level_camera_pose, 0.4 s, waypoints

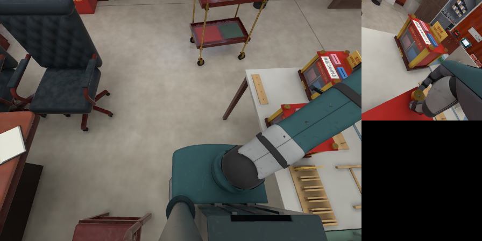R 706 713 411, 1 100 -1, 84 0 54, 13, tips 16 27 125, 15 67 125, 6 45 71. Base. Head 0 66. Camera 1716, 0 91 41, 100 0 0
R676678353501600499584500554013t500500500i500500500m500500500 B500500500 E500500

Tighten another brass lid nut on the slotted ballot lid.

R677678352501600499584500554009t484504500i516497500
